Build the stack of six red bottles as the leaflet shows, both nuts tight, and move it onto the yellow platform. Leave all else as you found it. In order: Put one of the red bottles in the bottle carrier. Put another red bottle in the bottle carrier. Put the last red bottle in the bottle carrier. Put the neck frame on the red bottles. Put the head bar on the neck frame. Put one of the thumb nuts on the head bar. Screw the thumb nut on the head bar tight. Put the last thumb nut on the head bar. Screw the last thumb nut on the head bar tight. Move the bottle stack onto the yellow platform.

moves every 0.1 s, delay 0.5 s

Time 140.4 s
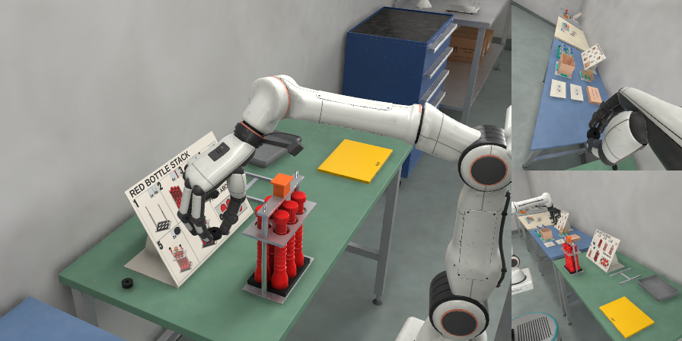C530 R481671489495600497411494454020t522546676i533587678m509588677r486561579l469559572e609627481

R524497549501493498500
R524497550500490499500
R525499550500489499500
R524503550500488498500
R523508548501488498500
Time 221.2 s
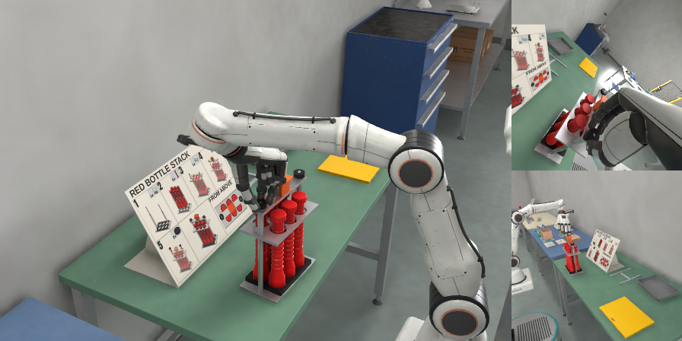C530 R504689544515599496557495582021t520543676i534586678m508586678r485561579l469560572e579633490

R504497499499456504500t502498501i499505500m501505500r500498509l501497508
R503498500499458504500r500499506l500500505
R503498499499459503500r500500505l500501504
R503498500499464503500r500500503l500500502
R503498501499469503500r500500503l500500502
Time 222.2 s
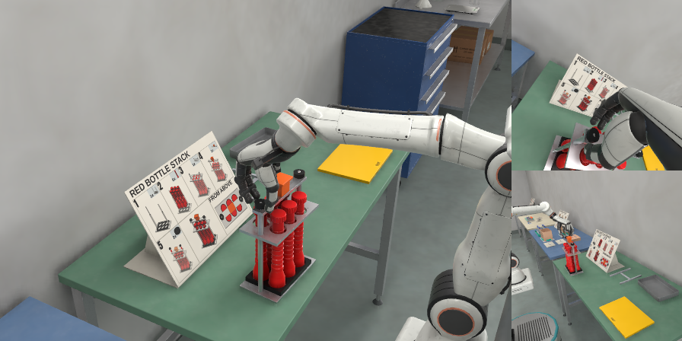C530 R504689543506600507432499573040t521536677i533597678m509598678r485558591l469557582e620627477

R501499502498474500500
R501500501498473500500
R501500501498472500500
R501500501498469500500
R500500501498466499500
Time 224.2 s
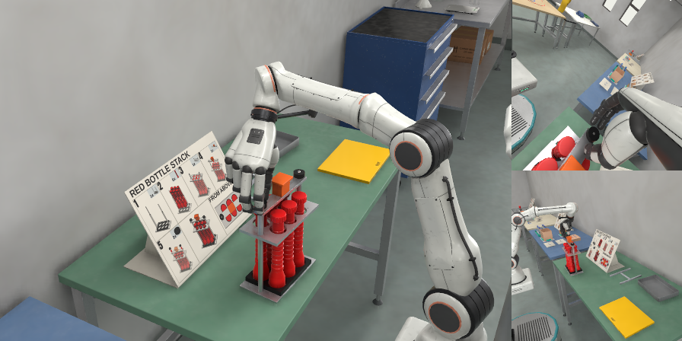C530 R504690544500600500465499406040t521536677i533597678m509598678r486557594l470555585e585634505

R502498499500504500500t500501500i500494500m500495500
R501499499500508500500t501506498i500499499m500499499
R501500500500513500500t503518494i499494497m500494496r500500497l500501498
R501499500500520500500t504528491i498490496m500490495r500500496l501501496
R501498499500527501500t505534488i497485495m499486494r500500496
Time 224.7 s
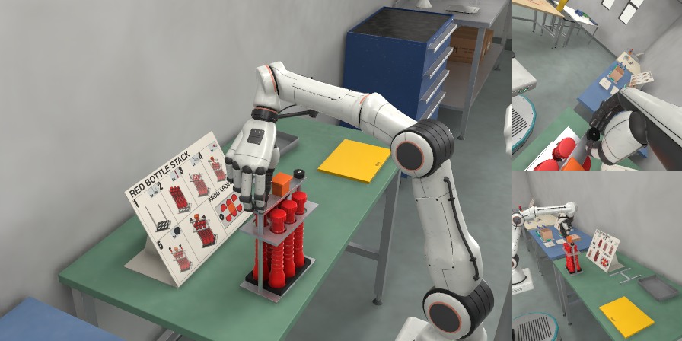C530 R504690543500600500463500407028t521542677i533591678m509592678r486557594l470555585e586634505

R501498498501534501500r500500496l501501496
R501498498501539501500r500501496l501501497
R501498498501540502500r500501496l500501497
R501498498502539502500r500501496l500501497
R501498498502536502500
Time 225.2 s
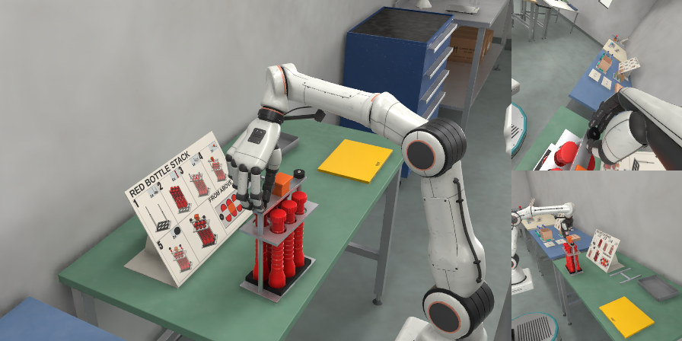C530 R504690544502600499440500420020t521545677i534587678m509587677r486557590l470556582e590631501

R500498499502534501500r500501496l500501497
R500498499501532501500
R500498499502530501500r500501497l500501497
R500498499502529501500
R500498499502528500500i498485495r500502498l500501498
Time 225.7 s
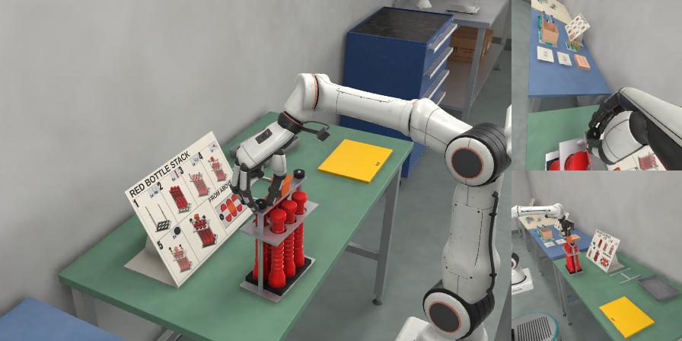C530 R504690543502600499402501479020t520545677i533587678m508586677r486558585l470558577e606627485

R500498499501528500500
R500498499501527500500
R500498499501527500500
R500498500501529500500
R500498500501531500500
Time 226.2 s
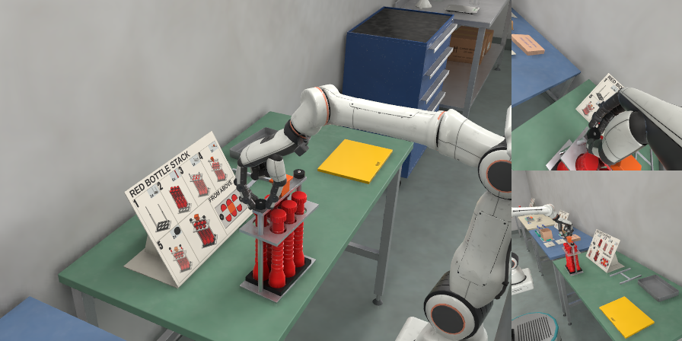C530 R505690543501600499407501536019t520546677i534587678m508587677r486559581l469559573e618627475

R500498500501533499500
R500498500501537498500
R500498500501540498500
R500498501501541499500
R501498501500542499500
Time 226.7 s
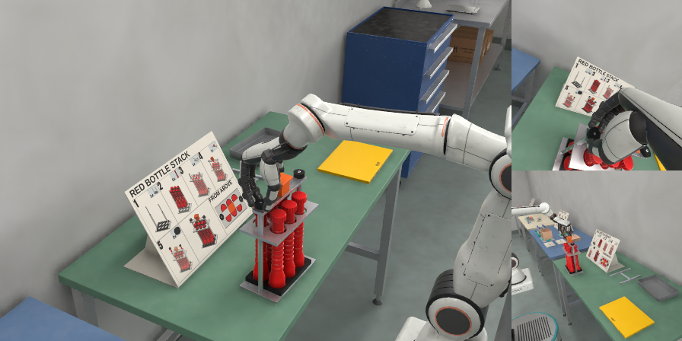C530 R505690543499600499439501579019t520546677i535587678m508587677r486561580l469560572e622628475

R501498501499541498500
R501499501499541498500t504531489i496484495r499501499
R501499501500542498500
R501499501500538498500
R501499501499531499500
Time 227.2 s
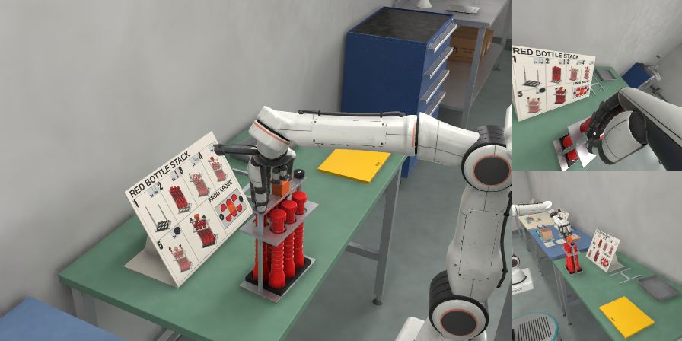C530 R504690543498600500507500600019t521546677i535587678m508587677r486561580l469560572e610627481

R502499502499522499500
R502499502499511499500
hold
hold
R502499501500499500500t502519494i498490497m500493497
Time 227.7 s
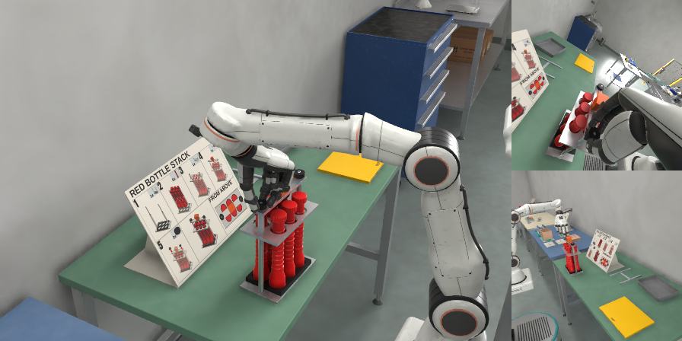C530 R504690543499600501573500569019t521546677i534587678m508586677r485561579l469560572e585631488

R502498501500497500500t500503499i500498499m500499499
R502498501500493500500t500499500i500501500m500501500
R502498500500489500500t500499500i500502500m500502500
R501497500500481500500t500499500i500502500m500502500
R501497500500473500500t500499500i500503500m500503500
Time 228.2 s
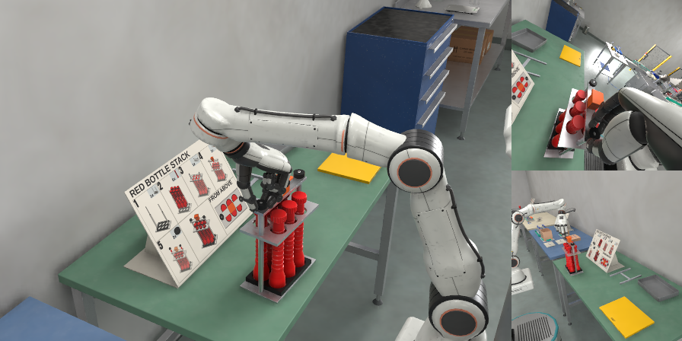C530 R504690543500600500582500558019t520546677i534586678m508586677r485561579l469560572e579633490

R502496500500465501500t500494499i500507500m500508500r500498503l501498503
R502495500500459501500t500491499i500508500m501511500r500499505l500498505
R502496499500458501500t500491499m501507500r500497510l501497508
R502497499500457502500t500497500m501502500l500499505
R502498499500457502500r500500505l500500504
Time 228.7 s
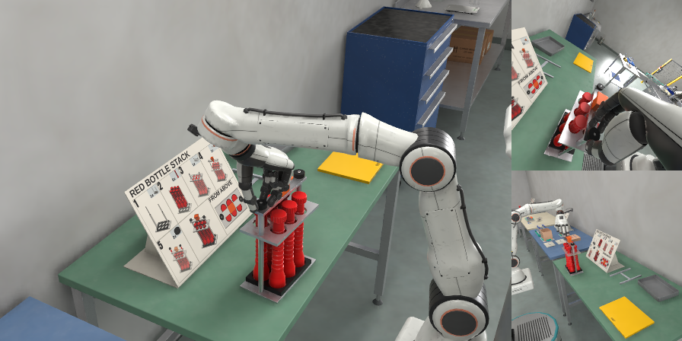C530 R504690543501600500566499575025t521542677i534589678m508589677r485561579l469560572e584631488

R502498500500458502500t500502501r500500503l500500502
R501498500500460502500r500500503l500500502
R501498500500463502500t500501500l501500502
R502499500500466502500r500499502l501500502
R502499500500470502500r500499502
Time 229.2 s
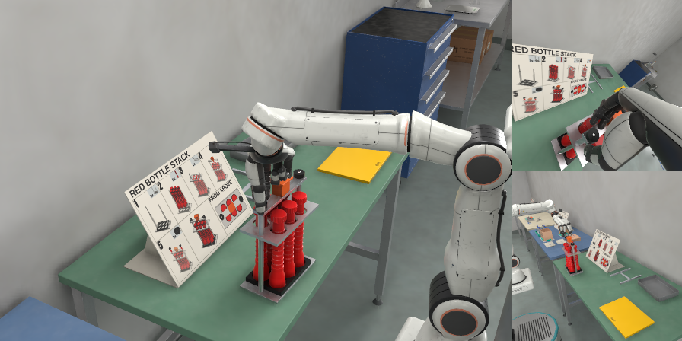C530 R504689543502600499495501600043t521533676i534597678m509598677r486558589l469557580e607627482

R502499500500472502500l500499501
R501498501500473502500l500499501
R501499501500473502500
R501499501499473501500
R501499501499472501500
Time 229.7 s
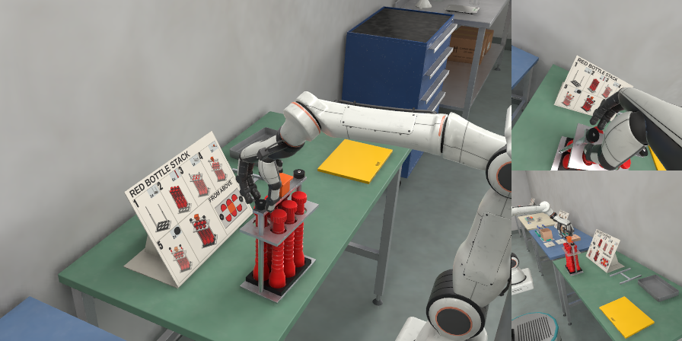C530 R505689543502600499431502573040t521535677i534597678m509598677r486557593l470557583e621627476

R500499501499471501500
R501500500499471501500
R501500500499469500500
R500500500499466500500
R500500501498463500500
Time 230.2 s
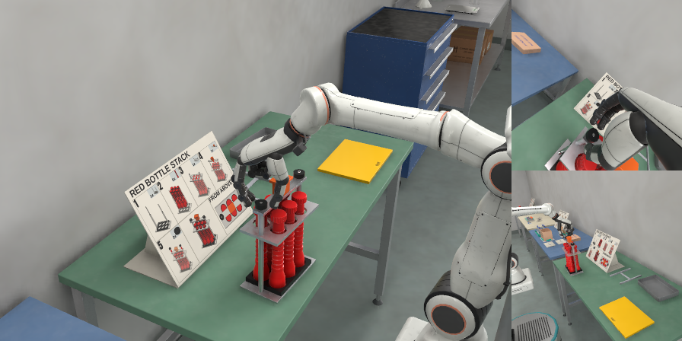C530 R505688543501600501406501534040t521535677i534597678m509598677r486557594l470556584e619627474

R501500501498460499500
R501501500498457499500
R500502500498458499500
R500503500498461498500
R500503500498468498500
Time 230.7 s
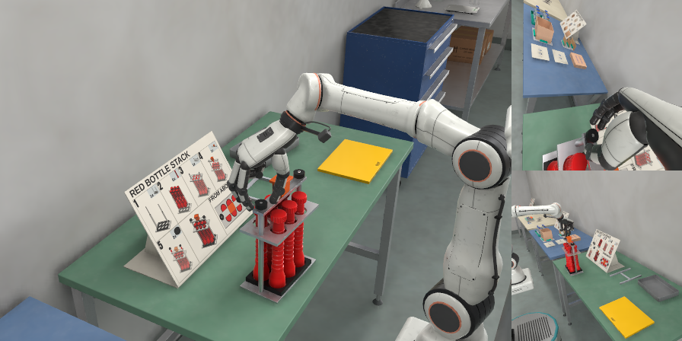C530 R504688543500600502405500470040t521535677i534597678m509598677r486557594l470556584e609627482

R500502500499478498500
R500501500499490498500
R501500499
R501500499499500499500
hold
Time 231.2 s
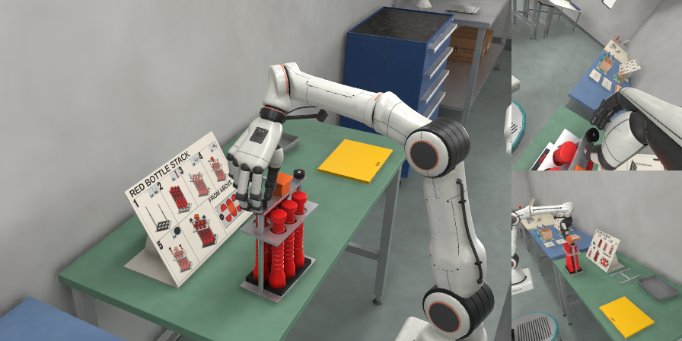C530 R504689543499600501452500412040t521535677i534597678m509598677r486557594l470556584e591631500

Rt500504500i500495500m500497501
R502498500500502500500t500510500i500489500m500491501
R502498500500503500500t500512500i499487500m500489500
R502498500500503500500t500511500i499494500m500488500
R502499499500505500500t501498500m500494500
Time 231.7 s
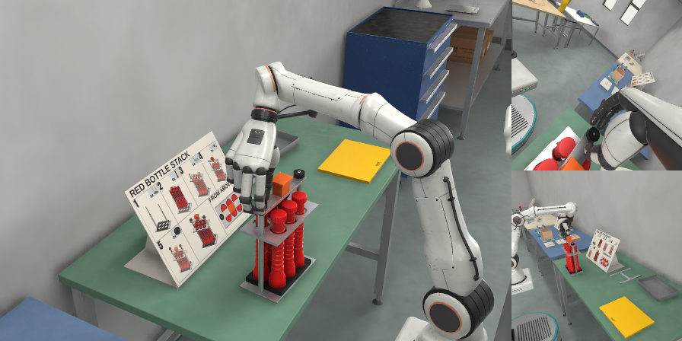C530 R504690543500600500465500406040t521535677i534597678m509598677r486557594l470556584e586634505

R502499499500511500500t501505499i499495499m500499499
R501499500500517500500t502517495i499489497m500494496r500501497l501500498
R502499500500525501500t504530490i498485495m500490494r500500496l501501496
R502499500501532501500t505534488i497483494m499486494r500500496
R502498499501537501500m499486494r500500496l501501496
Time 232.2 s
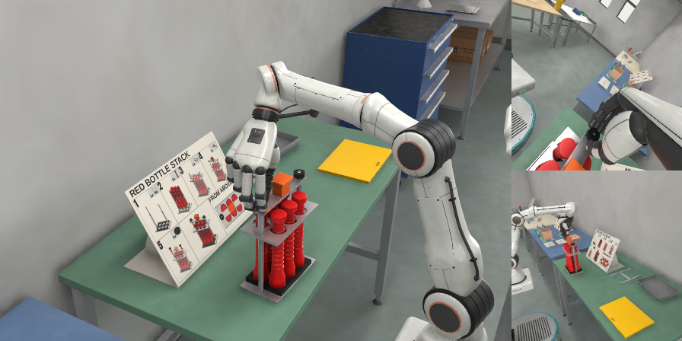C530 R504689543501600500460500408023t520543678i534588679m509587679r486557594l470556584e586633505

R502498499501539501500i497482494m499485494r500500496l500501497
R502498499501540502500r500501496l500501497
R502498499502538502500r500501496l500501497
R502498499502535501500
R502498499502533501500r500501496l500501497
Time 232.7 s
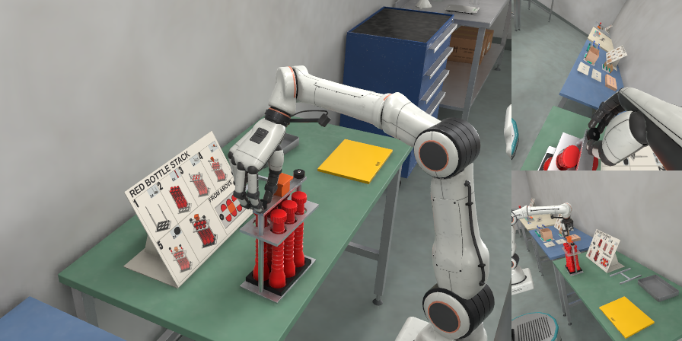C530 R505690543502600499425501434021t520544677i534586679m509587678r486557590l470557580e595629497

R501498499502532501500
R501499499502530501500t506532489r500501496l500501497
R501499499501528500500
R501499499501527500500r500502498
R501499499501527500500
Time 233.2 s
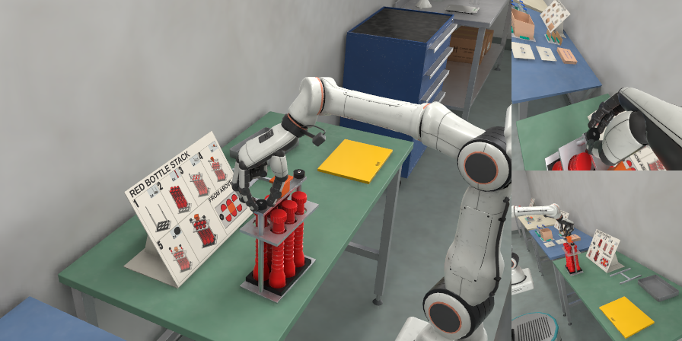C530 R505690543501600498400501498021t519544677i535586679m509587678r486558584l470558576e611627480

R502499499501527499500
R501499499501528499500
R501499499501530499500t506531490m499486494r499501499
R501499499501532499500
R500499500501536499500
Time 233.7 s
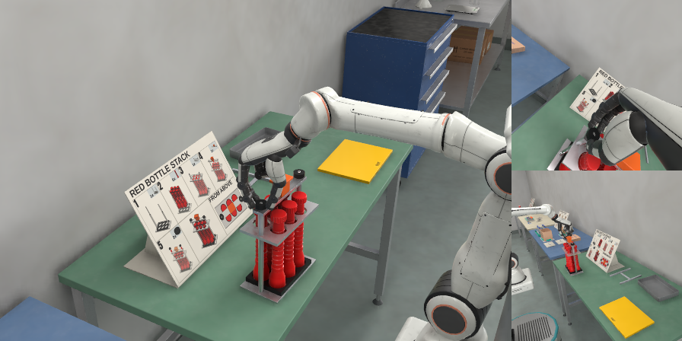C530 R505690543500600499414500551020t520544677i535586679m509587678r486560580l469560572e621628474

R500499500500540498500
R500499500500541498500t506529490i496482494
R501499500500542498500i496483494m499487494
R501499500500542498500t505528490
R500499500500542498500m500489495
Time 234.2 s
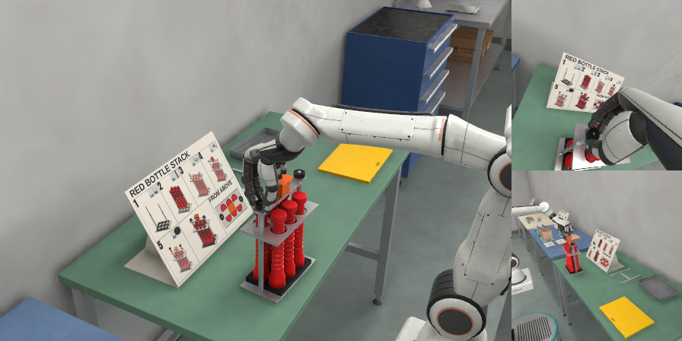C530 R505690543499600499455500589020t520545677i535586679m509587678r486561579l469560572e622627476

R500499501499542498500
R500499501499541499500
R500499501499534499500t504530490i497482494
R501499501499525499500
R501499501499515499500
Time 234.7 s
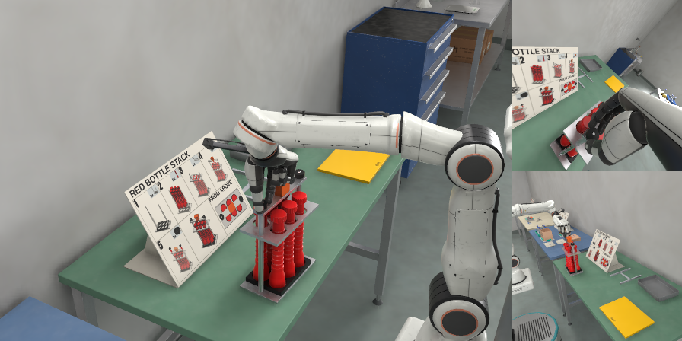C530 R505690543499600500531500595020t522544677i534587679m508585677r486561579l469560572e603627483

hold
hold
hold
R501499501500499500500t502517495i498490497m500493497
R501499501500497500500t500502500i500499500m500499500
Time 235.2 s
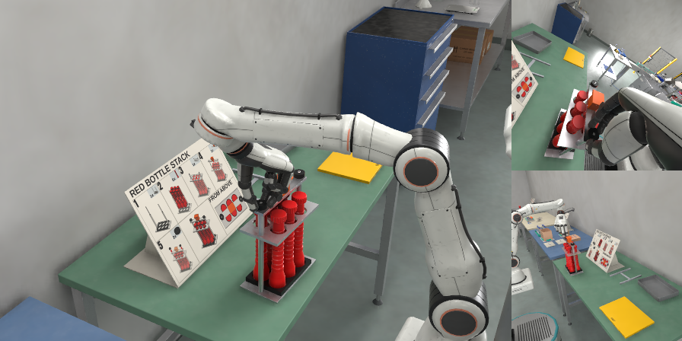C530 R505690543499600501581500559020t521544677i535586679m509586677r486561579l469560572e581632489

R501499501500493500500t500499500i500501500m500501500
R501499501500488500500t500499500i500502500m500502500
R501498500500481500500t500499500i500502500m500502500
R502497500500473500500t500498500i500503500m500503500
R502496500500466501500t500493499i499509499m500508500r500498503l500499502
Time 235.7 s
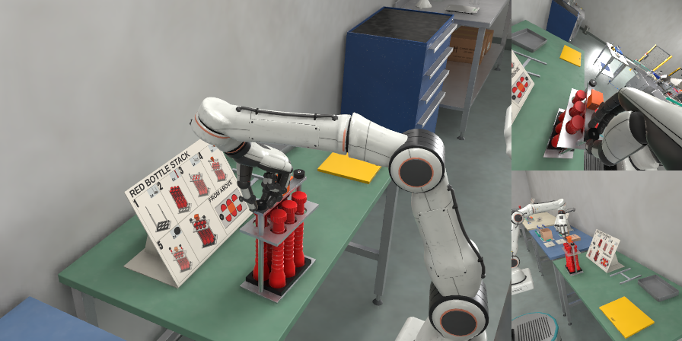C530 R505690543500600500581500558021t521543677i535586679m509586678r486561579l469560572e579633490

R502496500500461501500i499509499m500509500r500497509l500499505
R502496499500457501500t501496499r500499507l500498505
R502497499500457502500r500499504l501497508
R502498499500458502500t500501500r500500503l501498506
R502498499500458502500i500499500l500500504
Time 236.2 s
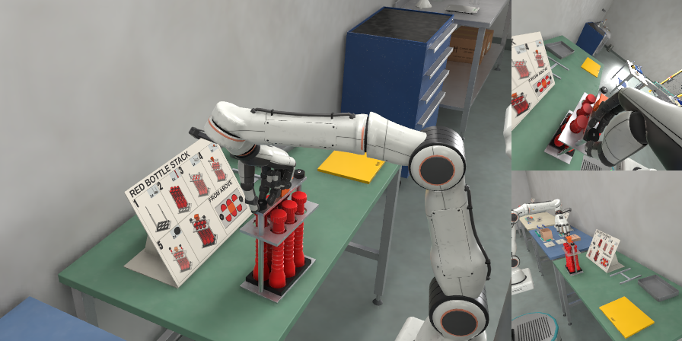C530 R505689543501600500556500583028t521540677i535590679m509589678r486561579l469560572e588630487

R502498500500460502500r500500503l501500503
R502498500500463503500r500500503
R501499500500467503500r500500503
R501499500500470502500r500500503
R501499501500472502500r500499502
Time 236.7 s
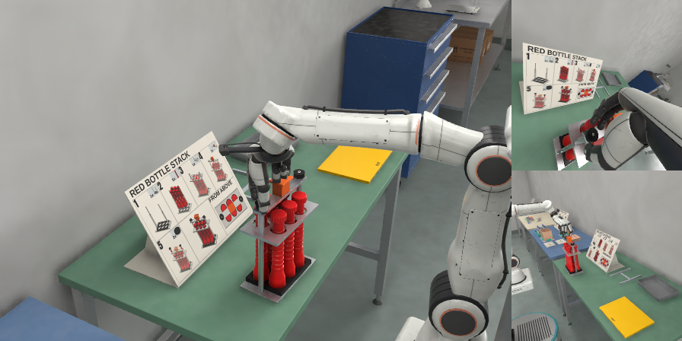C530 R505689543502600499479501598041t521535676i534598678m509598678r486558588l469556582e611627481

R502498501500472502500
R502498501500473502500
R501499501499473501500
R501499501499472501500
R500499500499472501500
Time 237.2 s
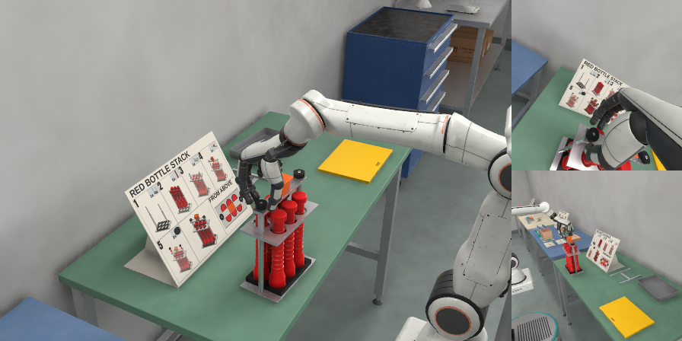C530 R505689543502600500424502565040t521535676i534597678m509598678r486558593l470556584e622628475

R500499500499471501500
R501500500499469500500
R501500501499466500500
R500500501498462500500
R501500501498460499500
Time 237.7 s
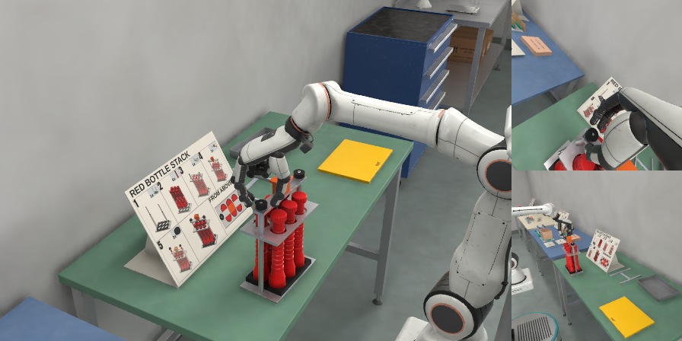C530 R505688543501600501402500518040t521535676i534597678m509598678r486557594l470556584e618627475

R501501500498459499500
R501501500498457499500
R500502500498460499500
R500503500499469498500
R500503499499479498500
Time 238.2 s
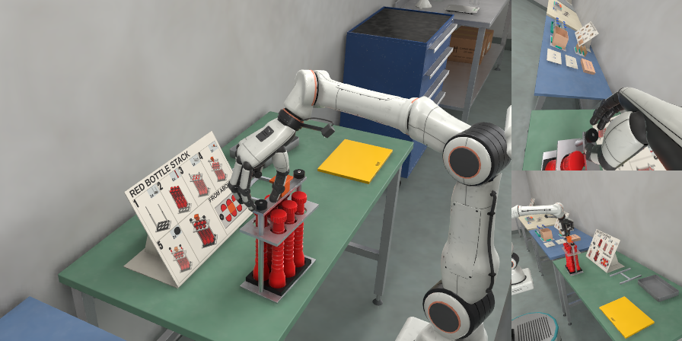C530 R505688543499600501411500455040t521535676i534597678m509598678r486557594l470556584e606627486

R500501499498489498500
hold
hold
hold
R501500499500502500500t500503500i500495500m500495500
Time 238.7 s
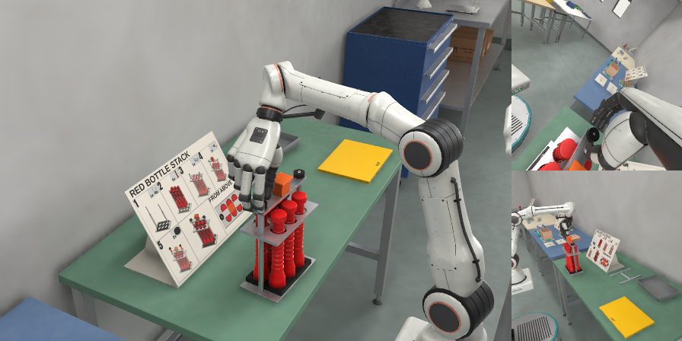C530 R505689544499600501456500410040t521535676i534597678m509598678r486557594l470556584e589632502

R501500499500503500500t500509500i500490500m500490500
R502500499500503500500t500511500i500487500m500488500
R502499500501504500500t500510500i500494500m500494500
R501499500500509500500t500499500i500498500m500499500
R501499500500515500500t501509497i499495498m499494497r500500498l500500499
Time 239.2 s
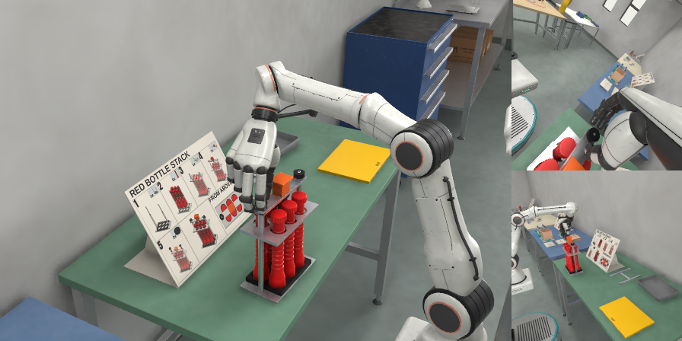C530 R505690543500600499465500407040t521535676i534597678m509598678r486557594l470556584e585634505

R501499500500523501500t503520493i498490496m499488494r500500496l500500496
R502499500501529501500t504530490i497486495m499484493r500500496l501500496
R502499499501535501500t503528490m500486494r500500496l501501496
R502498499501540501500t503528490i497485495m500485494r500500496l501501496
R502498500501540502500r500501496
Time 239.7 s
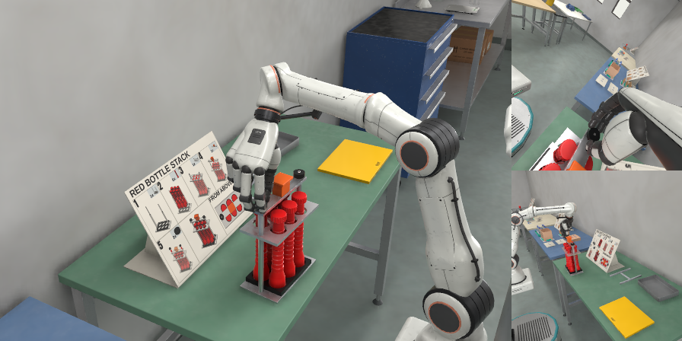C530 R505690543501600499453500412024t521542677i534587678m509589679r486557594l470556584e588633503

R501498499502538502500m499485494r500501496l500501497
R501498499502536501500t504528491r500501496l500501497
R501498499502534501500
R501498500502531501500t505528490r500501496l500501497
R501499500502529501500
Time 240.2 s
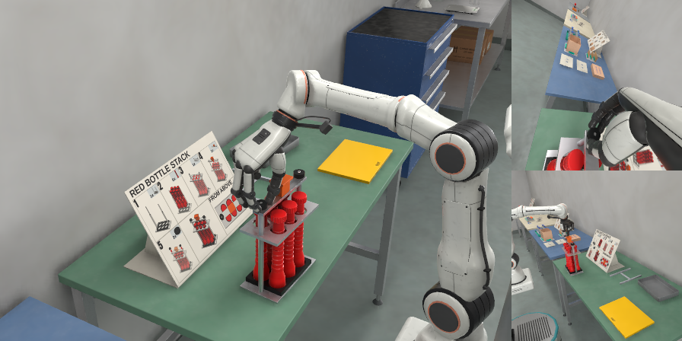C530 R505690543502600498410501456020t520545676i534585678m509587677r486557587l470557578e601628491

R502499500502528500500
R502499500502528500500r499502499l500501499
R501499500501528500500
R501499500501527500500
R501499500501528499500r500502499
